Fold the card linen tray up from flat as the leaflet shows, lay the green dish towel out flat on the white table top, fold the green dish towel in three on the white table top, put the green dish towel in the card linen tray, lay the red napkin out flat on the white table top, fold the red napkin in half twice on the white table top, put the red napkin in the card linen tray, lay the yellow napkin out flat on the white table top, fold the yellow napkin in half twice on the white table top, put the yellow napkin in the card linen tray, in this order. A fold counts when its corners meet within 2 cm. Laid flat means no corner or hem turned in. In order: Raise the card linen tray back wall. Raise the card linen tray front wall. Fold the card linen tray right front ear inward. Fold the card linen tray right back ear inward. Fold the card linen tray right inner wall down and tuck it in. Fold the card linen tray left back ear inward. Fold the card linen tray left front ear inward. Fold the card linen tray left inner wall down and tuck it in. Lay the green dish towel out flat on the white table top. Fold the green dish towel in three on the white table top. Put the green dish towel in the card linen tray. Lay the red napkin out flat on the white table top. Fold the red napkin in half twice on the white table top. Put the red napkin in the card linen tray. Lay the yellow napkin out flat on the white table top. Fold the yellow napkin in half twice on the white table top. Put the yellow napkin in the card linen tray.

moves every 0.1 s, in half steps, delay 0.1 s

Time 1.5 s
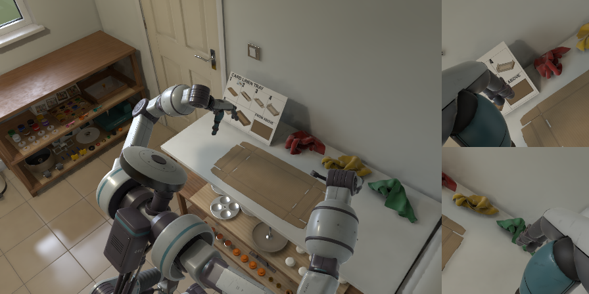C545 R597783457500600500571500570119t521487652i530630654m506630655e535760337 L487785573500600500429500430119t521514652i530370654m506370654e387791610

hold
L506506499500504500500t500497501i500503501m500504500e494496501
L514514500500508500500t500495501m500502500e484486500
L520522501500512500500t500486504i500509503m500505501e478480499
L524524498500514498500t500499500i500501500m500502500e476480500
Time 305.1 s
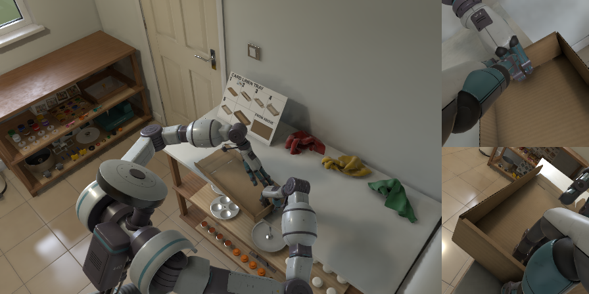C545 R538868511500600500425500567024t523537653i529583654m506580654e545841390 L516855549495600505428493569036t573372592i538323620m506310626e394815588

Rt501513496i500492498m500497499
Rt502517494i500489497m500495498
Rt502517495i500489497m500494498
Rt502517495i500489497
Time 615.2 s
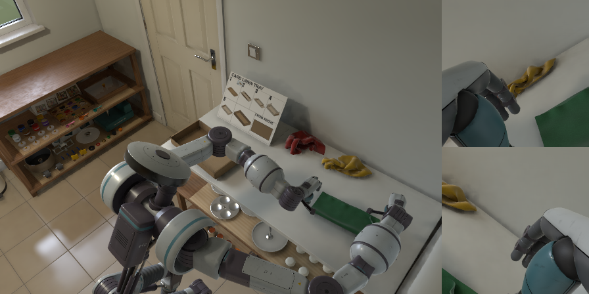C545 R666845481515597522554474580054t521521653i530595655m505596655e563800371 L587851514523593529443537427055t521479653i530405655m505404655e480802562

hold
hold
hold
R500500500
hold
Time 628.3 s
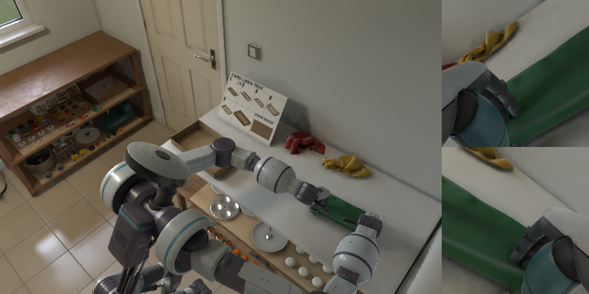C545 R640868470501600501564498577047t522525653i529592654m506592654e556800358 L595868507501600502436502423047t522476653i530409655m506408654e484813554

R505508503t500503500i500496500 L503508504t500496500i500505500m500503501
R505508503i500496500m500497501 L503508504t500495500m500503501
Rt500503500i500496500m500497501 L503508504t500495500i500505500m500504501
R502508502t499503500i500496500m500497501 L503508504t500496500i500505500m500504501
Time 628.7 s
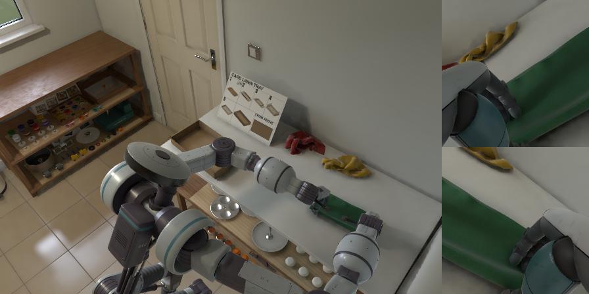C545 R640868471501600501564498577039t522529653i529588654m506588654e557800359 L596868508501600501436502423040t522472653i530412655m506411654e483813554

Ri501496500m500496500 L503508504t500496500i500505500m500504501
R502510502t500503500i501496500m500496500 Lt500495500i500505500m500504500
R504510501t500503500i500496500m500496500 L502508502i500506500m500504500
Rt500504500i500496500m500496500 L502508502t499495500m500504501
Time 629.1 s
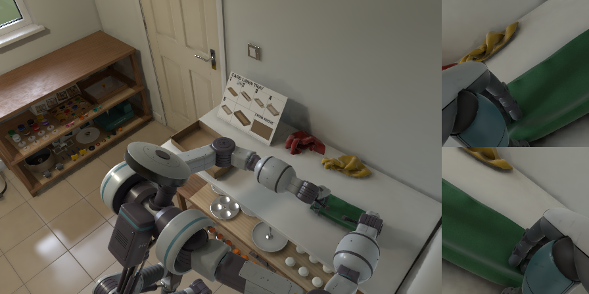C545 R641868472502600501564498577032t521531653i530584654m506584654e557801359 L596868509501600501436502423031t522467653i530417655m506416654e483813554

R502510502t500504500i500496500m500496501 L502508502t499495500i500506500m500504501
R502508502t500504500i500495500m500496501 L502508502t499495500m500504501
R504508501t500504500i500495500m500496500 L502508502t500495500i500506500m500505500
Rt500505500i500495500m500495500 L502510502t500494499m500505500
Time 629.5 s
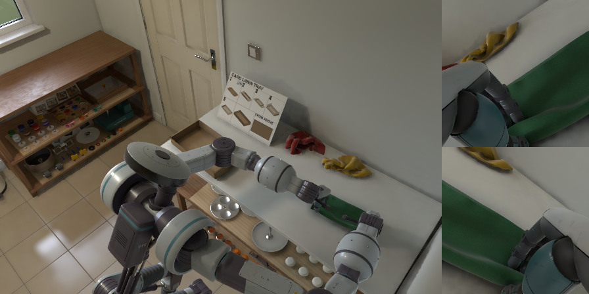C545 R641868472501600501564498577025t522534653i530580655m506580654e558801360 L597868509501600501436502423021t521463654i530422655m506421655e484813554

R504508501t500507500i500495500m500495500 L502510502t500494499i500506499m500505500
Rt500504500i500495500m500496500 L502510502t500494499m500505500
R504508499t500505500i500494500m500495500 L502510502t500495500i500507499m500505500
R504508499t500505500i500494500m500495500 L502510502m499500500
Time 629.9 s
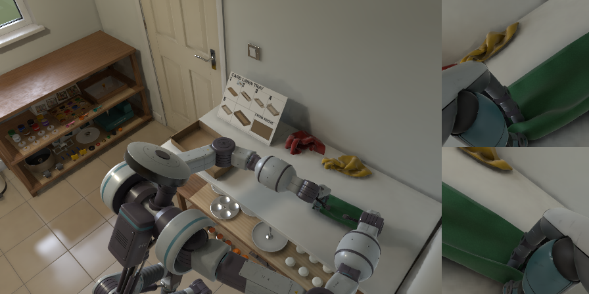C545 R642868473501600501564498577014t522540653i530574655m506574654e558801361 L597868510501600501436502423011t522458653i530427655m506426654e484813554

Ri500493499m500495500 Lt499500500i500506500
R502510500t499501499i500492499m500495500
Ri500493499m500495500 Lt500492498i500505498m500502500
Ri500493499m500495500 L500510500t501485495i500508496m501504499
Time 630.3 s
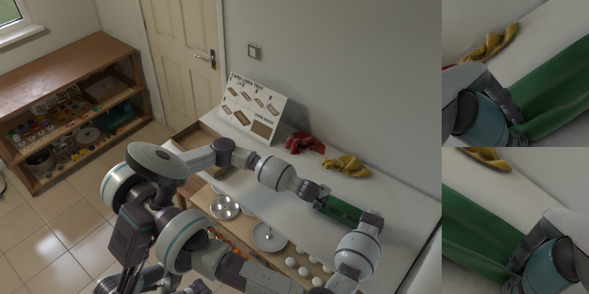C545 R642868473501600501564498577007t522542654i530569655m506570655e558801361 L597868510501600501436502423009t522458654i530431656m505427654e484813554

Ri500493499m500495500 Lt501480494i500510495m501506498
Ri500495499m500499499
Rt500510498i500495498m500498499 Lm500504499
Rt501517496i499491496m500496498
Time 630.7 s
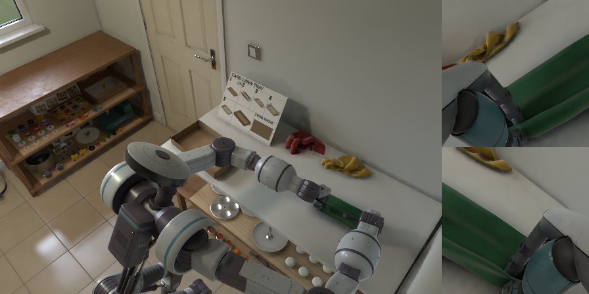C545 R642868473501600501564498577006t521538654i530564655m506566655e558801361 L597868510501600501436501423003t522454653i530432654m506430653e483813554

Rt502522494i499490496m500494498
hold
Rt502521494m501495498
hold
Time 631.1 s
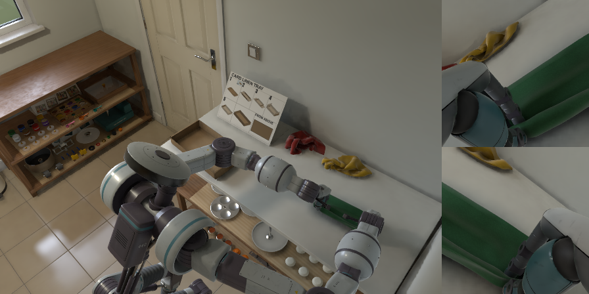C545 R642868473501600501564499577001t522540654i530560654m506563654e558801361 L597868510501600501436501423002t522454653i530432654m506430653e483813554

hold
R505498503i500490496e503492504 L505498503
R509486507 L507488507
R512476510t501521494 L510478513e502480502
R510472511 L510472513
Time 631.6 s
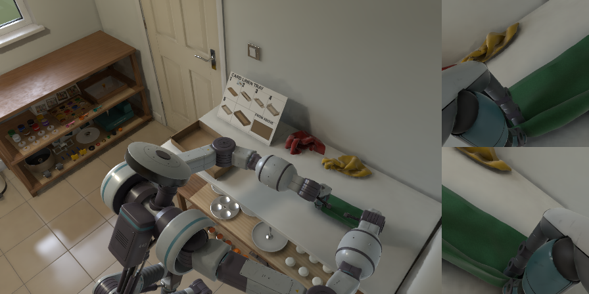C545 R643866474501600501564499577001t522540654i531560654m506563654e559800362 L598867511501600501436501423002t522453653i530432654m506430653e484812554

R510468513 L512466514
R513468516m500495498 L512468514i499510497
R517468520 L517466520
R517466522t502522494 L518464524
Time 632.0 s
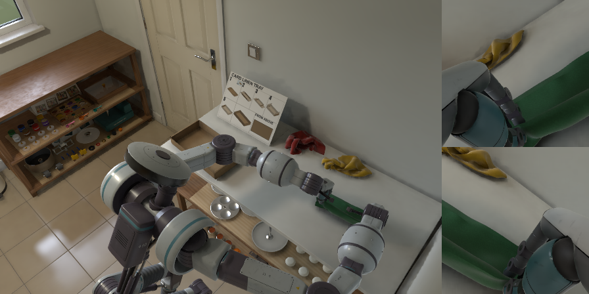C545 R645860477501600501564499577001t522540654i531560654m506564654e560799365 L600860514501600501436501423002t522453653i530432654m506430653e484808554

R515460522i498490496 L517460522i499510496m500504499
R515456520m500494497 L515458520t501483494e504472497
R513454516 L513456516i500510496e504470497
R512454512t502522493 L510454515e502468500
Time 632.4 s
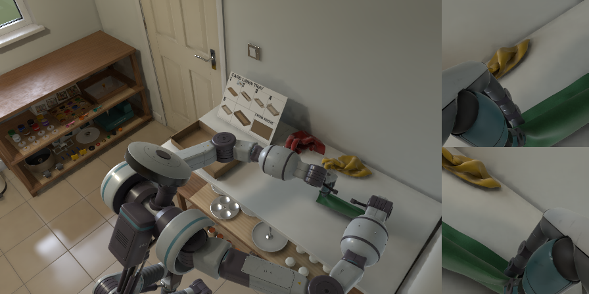C545 R649852481501600501564499577001t521541654i530561654m506564654e563798370 L604852518501600501436501423002t522454653i529433654m506431654e485804554

R510456511 L508456511e502460500
R508458511 L507454509e502448500
R507458509 L507456507e502454498
R507460507 L505458507e503468495
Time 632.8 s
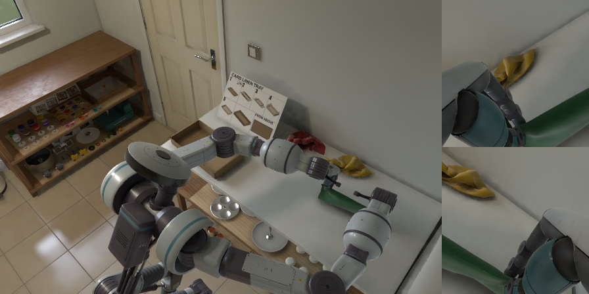C545 R651843483501600501564499577001t521541654i530561654m505564654e564796373 L606843520501600501436501423002t522454653i530433654m506431654e485795553

R505464505 L505462505
R503464506 L503466504
R501468504 L502468502
R500470502 L502470502
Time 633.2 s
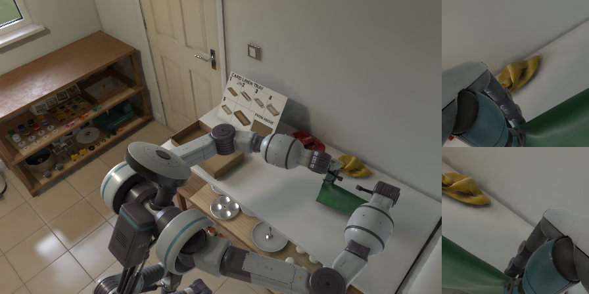C545 R652835485501600501564499577001t521541654i530561654m505564654e565794375 L607835521501600501436501423002t522454653i530433654m506431654e486790553

R500482500 L500482502
hold
hold
hold
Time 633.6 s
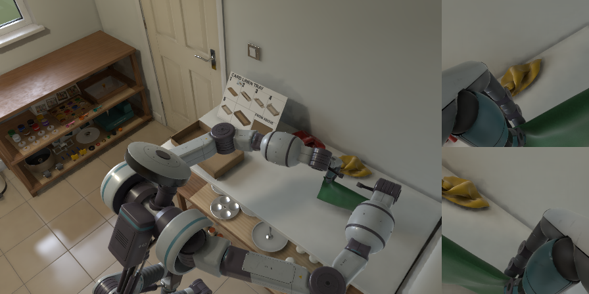C545 R652832485501600501564499577001t521541654i530561654m505564654e565793376 L607832522501600501436501423002t522454653i530433654m506431654e486788552

hold
R500500500
R500502502
hold
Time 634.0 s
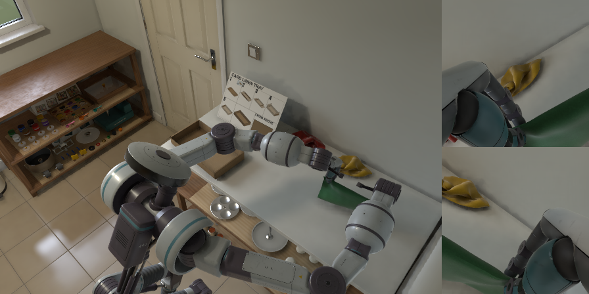C545 R652832485501600501564499577001t521541654i530561654m505564654e565793376 L607832522501600501436501423002t522454653i530433654m506431654e486788552

hold
hold
hold
hold
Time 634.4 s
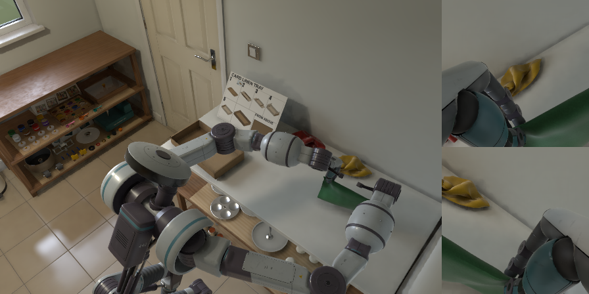C545 R652832485501600501564499577001t521541654i530561654m505564654e565793376 L607832522501600501436501423002t522454653i530433654m506431654e486788552

hold
hold
hold
hold
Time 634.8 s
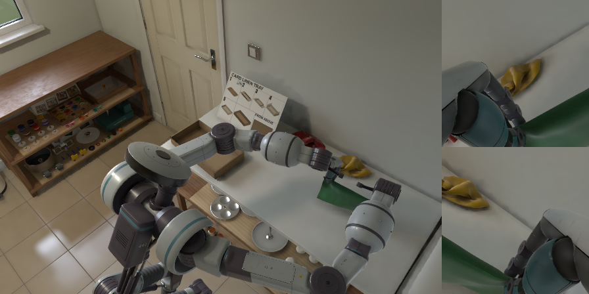C545 R652832485501600501564499577001t521541654i530561654m505564654e565793376 L607832522501600501436501423002t522454653i530433654m506431654e486788552

hold
hold
hold
hold
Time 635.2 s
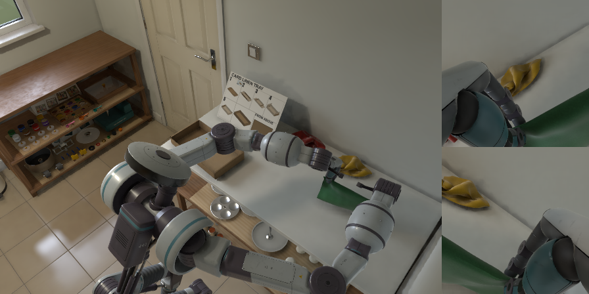C545 R652832485501600501564499577001t521541654i530561654m505564654e565793376 L607832522501600501436501423002t522454653i530433654m506431654e486788552

hold
hold
hold
hold
hold
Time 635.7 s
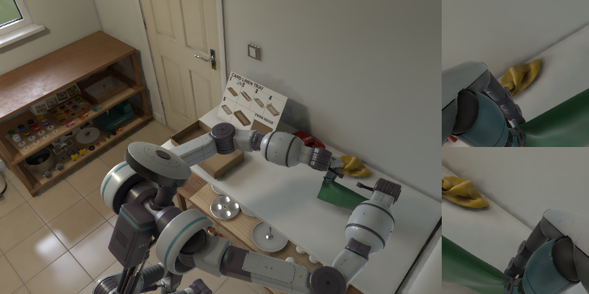C545 R652832485501600501564499577001t521541654i530561654m505564654e565793376 L607832522501600501436501423002t522454653i530433654m506431654e486788552

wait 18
R483484511 L483484511e489478518
R465468522 L467468521e473454538
R452458528e500482500 L456456531498500500500e467450548
R450464528498502500500 L453462534e467468548
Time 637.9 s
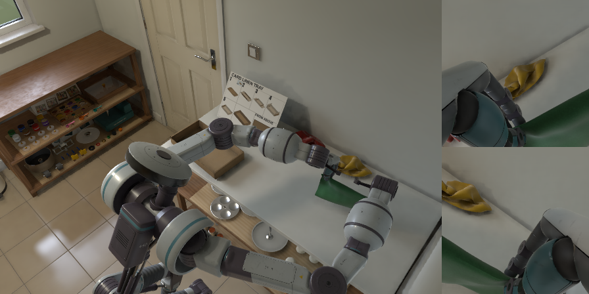C545 R647828488501600501564499577001t521541654i530561654m505564654e565792376 L603828524501600501436501423002t522454653i530433654m506431654e483784556

R452468530 L455468535498502502500
R452484532 L453484536
R453488536 L451490538
R447494540500502502500e503490510 L447494538498502500500e454496556
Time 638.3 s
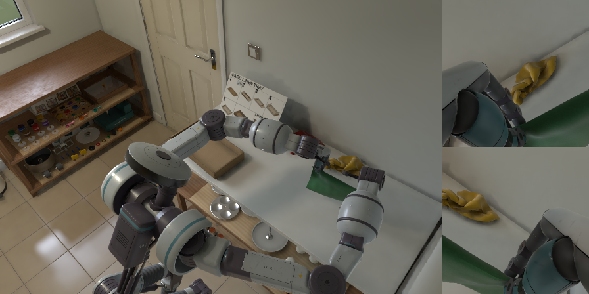C545 R637823494501600500565499576001t521541654i530561654m505564654e565790376 L593823531500600500436501424002t522454653i530433654m506431654e476779566

R442494543 L444494543
R438494544 L440492548500502502500
R436498544498502502500 L439498550500502502500
R434496546 L439496552e442498555
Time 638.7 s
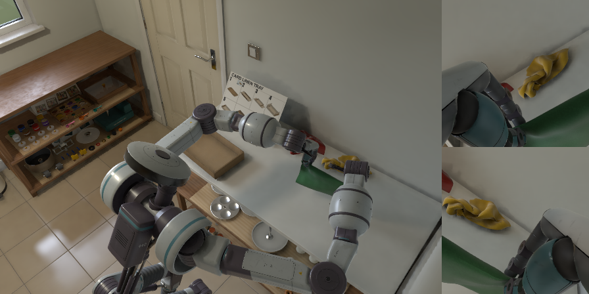C545 R625822503500600500565500576001t521541654i530561654m505564654e566789378 L581821540501600500435501424002t522454653i530433654m506431654e466779578

R429496551e508490523 L436498556498502502500e436498556
R425496554500502500500e508488525 L430496559e430500557
R422496556e509490531 L423494562500502502500e422502558
R418500559500502500500e512494539 L419496565500502502500e416502557
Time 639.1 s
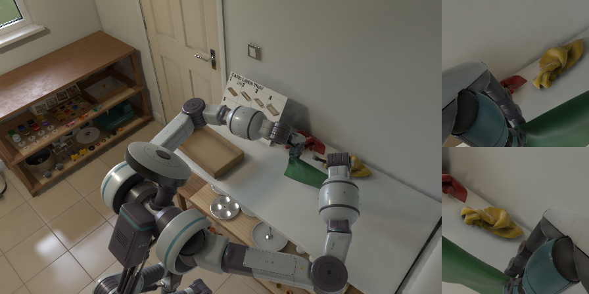C545 R611821513500600500567500574001t521541654i530561654m505564654e567787382 L567821552501600500434500425002t522454653i530433654m506431654e452779590

R417496565e513490547 L419494567e409504556
R415500566500502502500e514490554 L416500570498502502500e407508553
R415496568e513488561 L416498573e402508549
R413496568500502500500e512486565 L418494573500504500500e402520545
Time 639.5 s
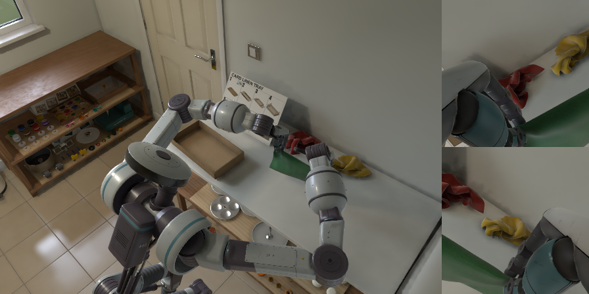C545 R593821526500600500568500573001t521541654i530561654m505564654e570786391 L550820566500600500432500426002t523454653i530433654m506431654e434781602

R413498566e511486571 L418498571
R411500566500502500500e509486573 L416500570
R411498566e507486576 L416498570498502502500
R409498566500502500500e505484584 L417500567
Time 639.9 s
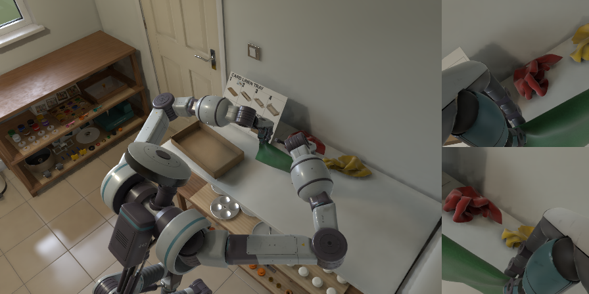C545 R575820540500600500569500572001t521541654i530561654m505564654e572783405 L533820581501600500431501427002t523454653i530433654m506431654e414784611

R409498568498504500500e504484590 L420504571500502502500
R412498572e500484595 L420504573500504500500
R414500570500502500500e494486594 L420502575
R413502568500502500500e492486592 L416500573
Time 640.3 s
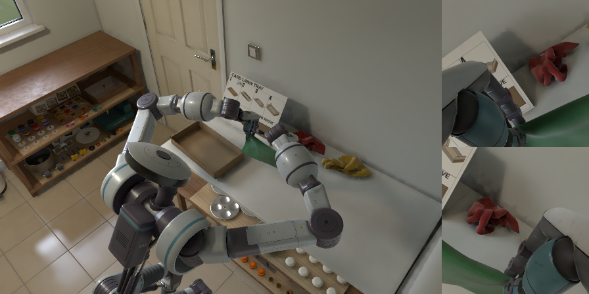C545 R557820555500600500571500571001t521541654i530561654m505564654e573780423 L516820595501600500429500429002t523454653i530433654m506431654e392786615

R413500564500502500500e486484593 L417500569500502502500
R417496563500502500500e482484594 L419498565
R420502561500502500500e479488590 L421502563498502500500
R424502562e477492588 L425498564500502500500
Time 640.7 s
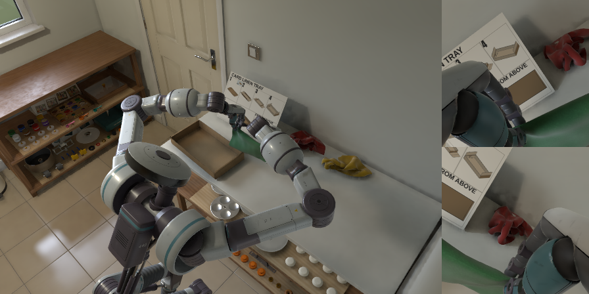C545 R539820568500600500572500570001t521541654i530561654m505564654e570777443 L499820609500600500428500430002t523454653i530433654m506431654e372789615

R426500560500502500500e474492585 L426498562500502500500
R426498556e470488583 L430498557500502500500
R429502551502502500500e469492578 L430500555
R431502549502502500500e467492574 L433500553500502500500
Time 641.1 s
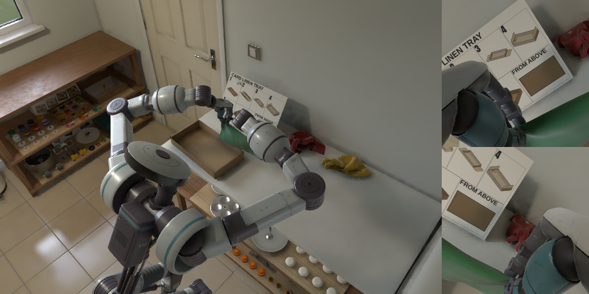C545 R524820580500600500573500569001t521541654i530561654m505564654e565775461 L484820622500600500427500431002t523454653i530433654m506431654e354790613

R434506546e468494568 L435502550
R438502546500502500500e466492566 L438504548500502500500
R440500544e465492562 L440504546
R439504540e465496560 L442510543
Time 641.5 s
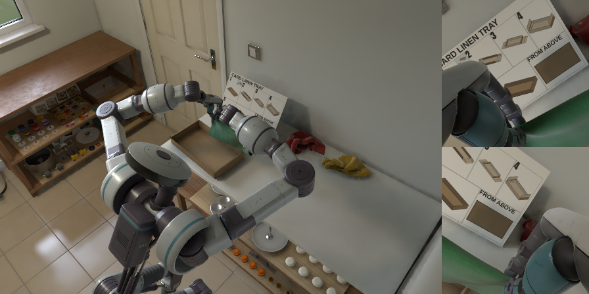C545 R511821590500600500574500568001t521541654i530561654m505564654e558773475 L471821632500600500426500432002t523454653i530433654m506431654e340792609

R441508537e464502558 L446510541500502500500
R443508539502502500500e464498554 L449508538
R445510537 L449510536
R447504536 L451506536
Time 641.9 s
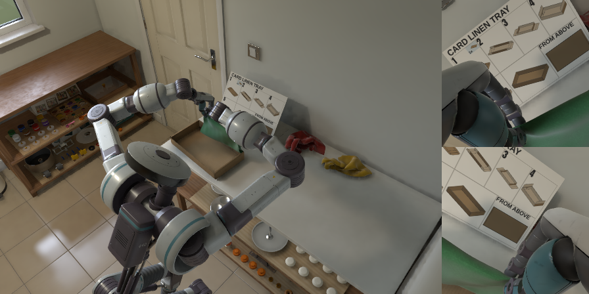C545 R498822598500600500574500567001t521541654i530561654m505564654e551773487 L460822641500600500426500433002t523454653i530433654m506431654e330792605

R447506534500500500500 L449506536
R450506530 L452508532
R468506517 L468506519
R489502506 L489502506500502500500
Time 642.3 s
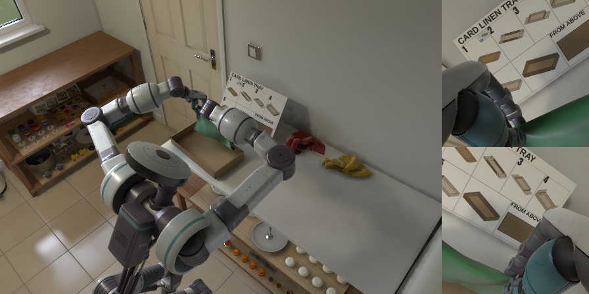C545 R488823605500600500574500567001t521541654i530561654m505564654e543773497 L450824648500600500426500433002t523454653i530433654m506431654e322793601

L502498500
hold
hold
hold
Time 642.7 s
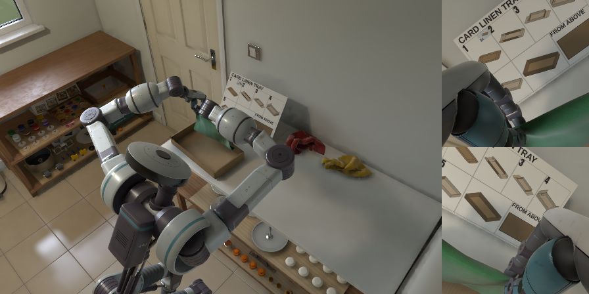C545 R488824605500600500575500567001t521541654i530561654m505564654e542774498 L450824648500600500425500434002t523454653i530433654m506431654e321793600

R498500502 L498500500
L498500500
hold
hold
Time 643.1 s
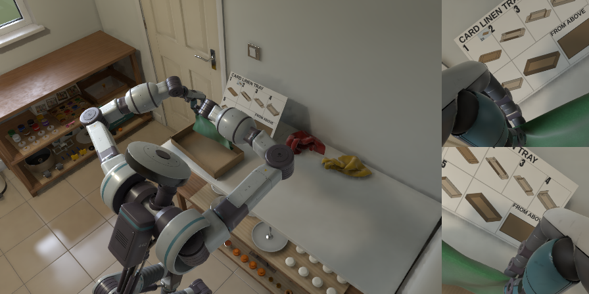C545 R488824605500600500574500567001t521541654i530561654m505564654e542774498 L449824648500600500425500434002t523454653i530433654m506431654e321793600

hold
hold
hold
hold
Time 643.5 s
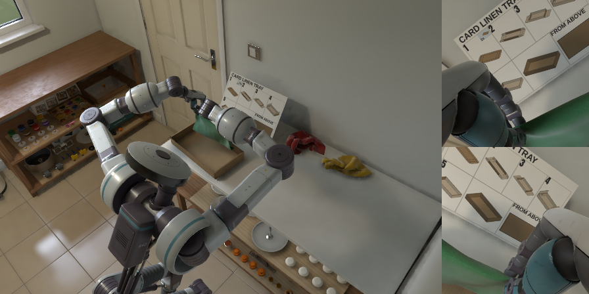C545 R488824605500600500574500567001t521541654i530561654m505564654e542774498 L449824648500600500425500434002t523454653i530433654m506431654e321793600

hold
hold
hold
hold
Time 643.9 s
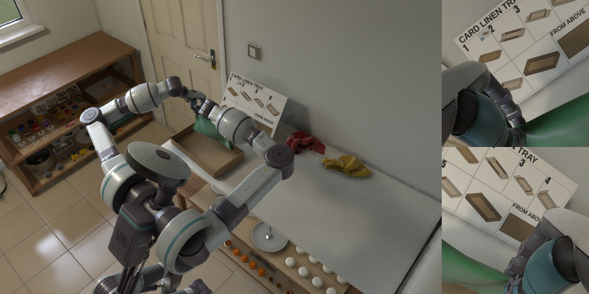C545 R488824605500600500574500567001t521541654i530561654m505564654e542774498 L449824648500600500425500434002t523454653i530433654m506431654e321793600

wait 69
R496512499e500498500 L496510499
R493524497 L493522497
R493530495 L493528495
R495532497 L493528497
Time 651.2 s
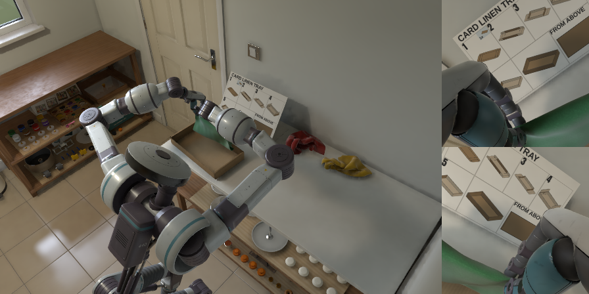C545 R487826605500600500574500567001t521541654i530561654m505564654e542774498 L449826648500600500425500434002t523454653i530433654m506431654e320794600

R498530498 L496526499
R496530501 L498528498
R496530501 L498526498
R498532500e499512504 L498524500
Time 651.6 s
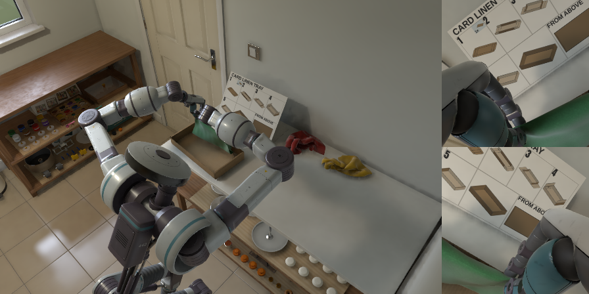C545 R486832604500600500575500567001t521541654i530561654m505564654e542778499 L448832647500600500425500434002t523454653i530433654m506431654e318795599

R502532500504500497500e500510502 L500520502503500495500
R504528501507500493500e500508502 L505520503507500493500
R512526510514500484500e498504502 L512518512514500484500e482502489
R519526519519502477500e493502507 L519518521519500479500
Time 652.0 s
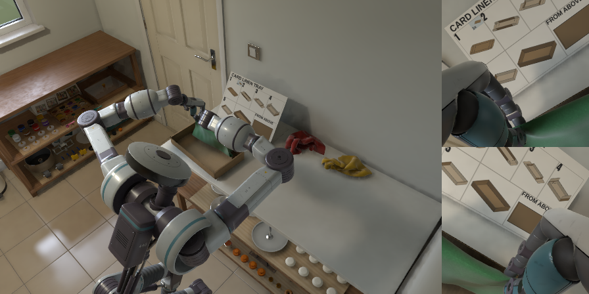C545 R486839605502600502574497567001t521541654i530561654m505564654e543780499 L448836648503600502425503434001t523454653i530433654m506431654e317796598

R517526518519500479500e495506507 L517516520519500479500
R509530509514500486500e495510507 L509524505514500484500
R498532498e499514504 L493530491
R486526490500500500500e497510505 L481526483500500498500
